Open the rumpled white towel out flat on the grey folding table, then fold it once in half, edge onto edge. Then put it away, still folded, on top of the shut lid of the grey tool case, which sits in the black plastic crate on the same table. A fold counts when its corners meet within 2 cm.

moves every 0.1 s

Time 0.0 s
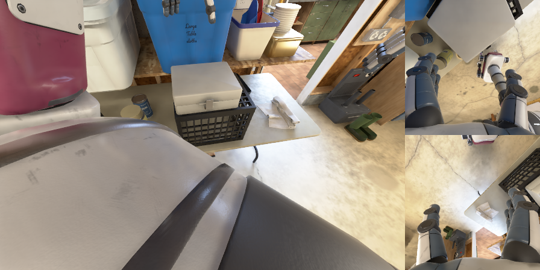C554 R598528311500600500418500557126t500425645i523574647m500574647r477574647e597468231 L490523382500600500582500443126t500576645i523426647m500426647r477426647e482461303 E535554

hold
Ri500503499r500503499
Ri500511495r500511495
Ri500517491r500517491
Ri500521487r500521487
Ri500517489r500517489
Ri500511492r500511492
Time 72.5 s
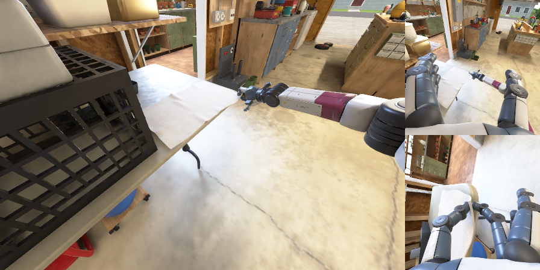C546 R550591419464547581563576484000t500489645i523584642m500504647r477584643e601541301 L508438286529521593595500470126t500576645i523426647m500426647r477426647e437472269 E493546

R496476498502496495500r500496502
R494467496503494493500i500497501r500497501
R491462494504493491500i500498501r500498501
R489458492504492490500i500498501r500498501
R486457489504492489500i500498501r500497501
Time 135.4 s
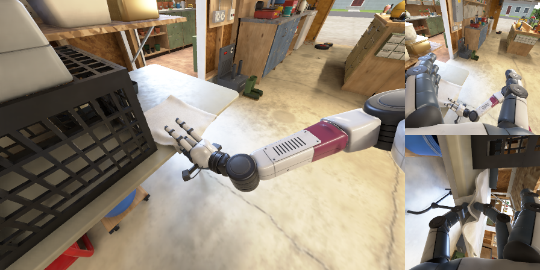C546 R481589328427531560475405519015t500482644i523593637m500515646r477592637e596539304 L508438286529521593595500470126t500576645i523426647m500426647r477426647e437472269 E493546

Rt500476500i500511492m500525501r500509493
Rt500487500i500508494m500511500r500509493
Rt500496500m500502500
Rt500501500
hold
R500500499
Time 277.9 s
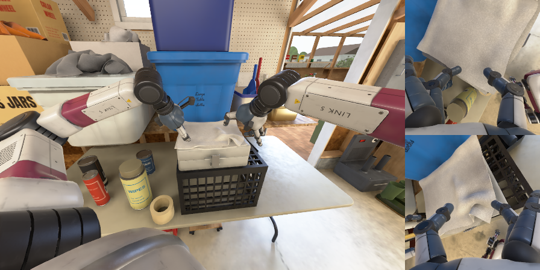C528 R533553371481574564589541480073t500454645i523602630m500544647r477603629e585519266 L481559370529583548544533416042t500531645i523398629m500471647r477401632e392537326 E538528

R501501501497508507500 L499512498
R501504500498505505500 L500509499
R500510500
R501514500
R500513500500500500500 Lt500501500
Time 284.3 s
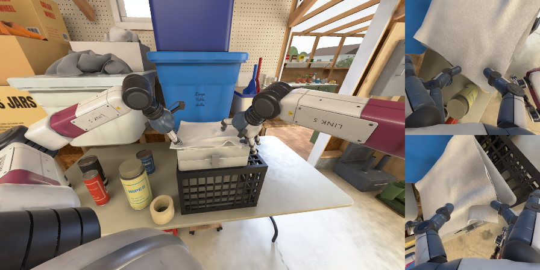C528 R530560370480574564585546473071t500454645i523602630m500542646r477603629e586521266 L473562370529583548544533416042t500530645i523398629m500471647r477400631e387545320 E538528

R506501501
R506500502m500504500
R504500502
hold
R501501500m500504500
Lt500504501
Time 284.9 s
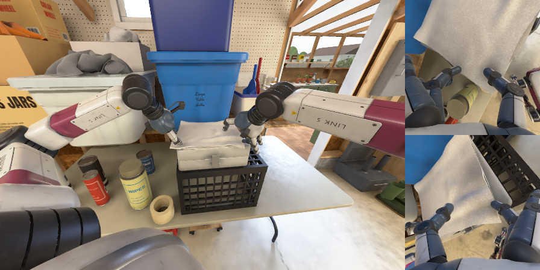C528 R532560370480574564585546473072t500454645i523602630m500543646r477603629e587521266 L473562370529583548544533416042t500531645i523398629m500471647r477400631e387545320 E538528

hold
Rm500505500
R501498500t500506500m500495500
R504492497t500512500m500488500
R508488495500501501500t500512500m500488500
R508490495499503503500t500502500m500498500
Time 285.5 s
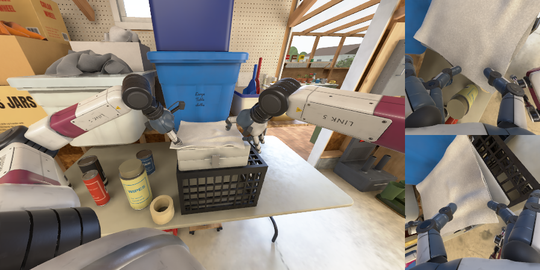C528 R534557369480574564584546473055t500462645i523602630m500534646r477603629e588520265 L473562370529583548544533416042t500531645i523398629m500471647r477400631e387545320 E538528

R507495496498505506500t500510499i500499501m500486498r500498501
R506499496497507508500t500504500i500501499m500497500r500500499 Lt500503500
R508501495497509510500t500509499i500499500m500487498r500498501 L500499500
R509501493496510511500t500501500i500501499m500503501r500502499 L500493500
R510502492496510512500i500503497r500501500 L501487501
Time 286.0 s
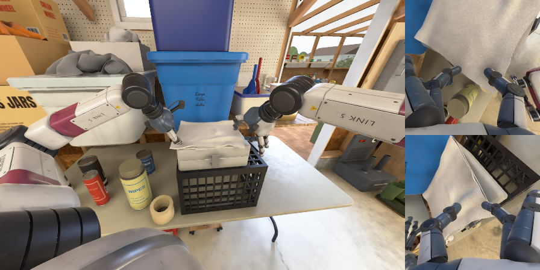C528 R538556367478574564574555461038t500469644i523600632m500525645r477601630e593520262 L473561370529583547544533416043t500532645i523398629m500471647r477400631e387545320 E538528

R510502492496511513500i500504496r500501499 L503483502
R510503493496512513500 L506484505501499500500t500499500
R508504495496511513500i500504496 L512487512501496499500t500498500
R507506496495511513500i500504496r500504497 L517491518501493498500
R506508497495511513500i500504496r500504496e508510497 L521492522501492497500t500498500
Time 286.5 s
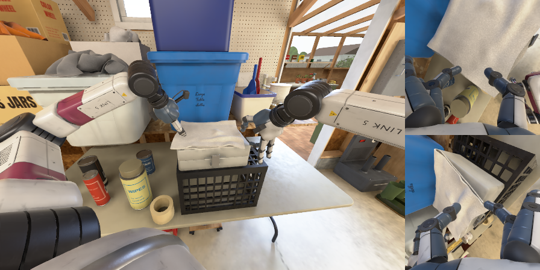C528 R543558363473573563546567442044t500468645i523600632m500530647r477599632e599522259 L477554375527582550549533419044t500532645i523398629m500471647r477400631e392537325 E538528

R506509499495512512500e507511497 L522492523501492497500
R505509500495512512500r500501499 L523493523501491497500e521482516
R503510500495512512500 L523493523501491497500e523484516
R503511500495511512500 L524494523501492497500
R503509500495511511500 L524494522502491497500
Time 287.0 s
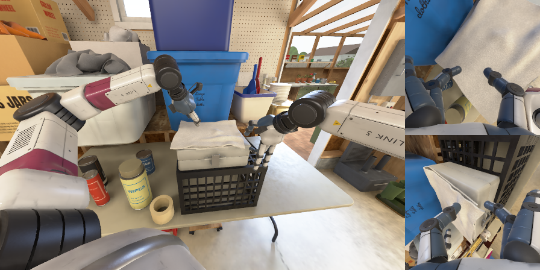C528 R545563362470573562516568428044t500468645i523599632m500530647r477603629e602527258 L489549387523581554562530428043t500531645i523398629m500471647r477400631e404527334 E538528

R502508500496510510500 L525497521502491498500
R501507501497508509500 L526499520502491498500
R500505501497506507500 L528501519501490497500
R498504502498504505500 L529503518501489497500
R493504504499502502500 L529505516502489498500
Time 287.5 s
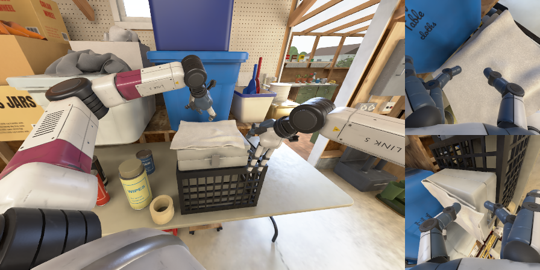C528 R545566363468572562496564423044t500468645i523599632m500530647r477603629e603530258 L503549398516579559576529441043t500531645i523398629m500471647r477400631e420518341 E538528

R489504507 L529507515502490498500
R488503507 L529508514501490498500
R490500506 L529509513501490498500
R495495504 L527508512502490498500
R498490502 L523508510502492498500
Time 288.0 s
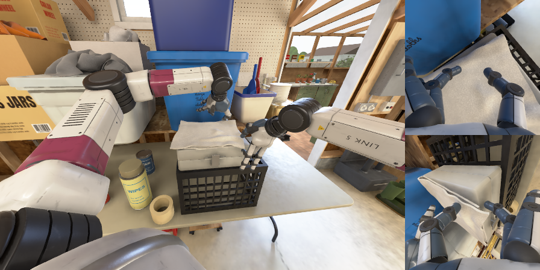C528 R540566366468572562496564423044t500468645i523599632m500530647r477603629e598529261 L519553406507577563586527458043t500531645i523398629m500471647r477400631e439514345 E538528

R499488501 L515509506501494498500e520503504
R499488501 L508509504e511507504
R499490503 L504510502500499500500e504505502
R499491505 L502511501e501503501
R499492506 L501511500e499504501
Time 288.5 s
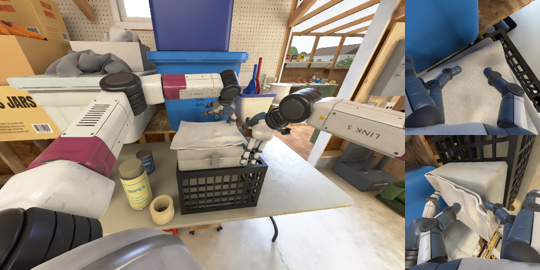C528 R540561367468572562496564423044t500468645i523599632m500530647r477603629e596527262 L523558408504577564589526463043t500531645i523398629m500471647r477400631e445516347 E538528

R499494507 L500511500
R500498509 L500510500
R500500509 L500508500
R500503507 L500505500
R500505505
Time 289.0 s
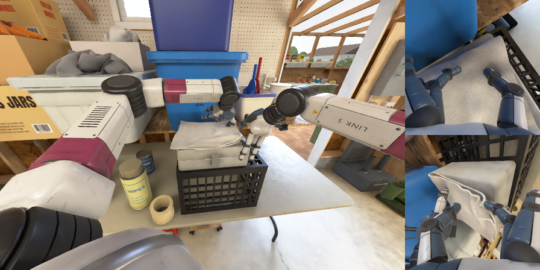C528 R540559371468572562496564423044t500468645i523599632m500530647r477603629e593527264 L524562408504577564589526463042t500530645i523398629m500471647r477400631e445518348 E538528

R500507503
R500506501 Lt500501500
L499502500500500500500
hold
hold
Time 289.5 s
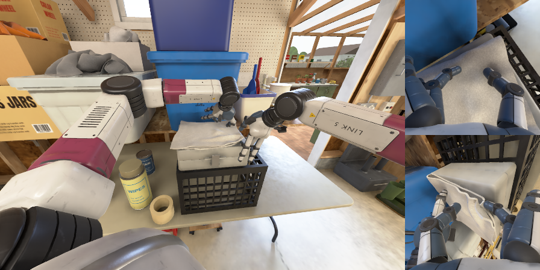C528 R540561372468572562496564423043t500468645i523599632m500529646r477603629e592528265 L524562408505577564589526463042t500530645i523398629m500471647r477400631e445518348 E538528

R500499498m500502500
R500497496 Lt500502501
R501495495
R501493496
R501493498
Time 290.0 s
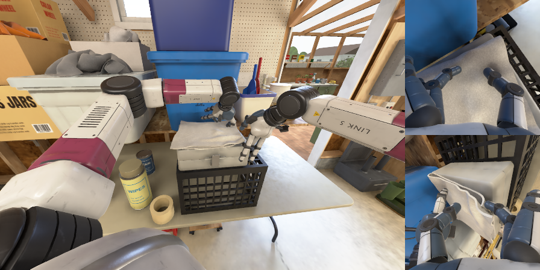C528 R540559370468572562496564423045t500468645i523599632m500531646r477603629e594527264 L523562408505577564589526463042t500530645i523398629m500471647r477400631e445518348 E538528

R500493498 Lt500502500
hold
hold
hold
hold
R500497499 Lt500503501
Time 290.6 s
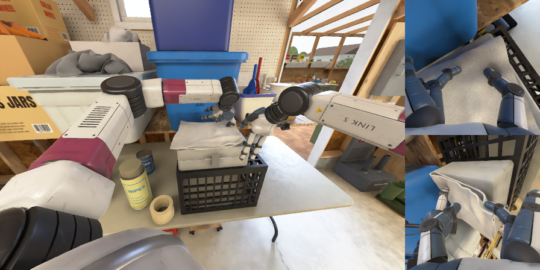C528 R540558369468572562496564423045t500468645i523599632m500531646r477603629e594526263 L523562408505577564589526463042t500530645i523398629m500471647r477400631e445518348 E538528

R500495498
R500493498
R500494498
R501497499
hold
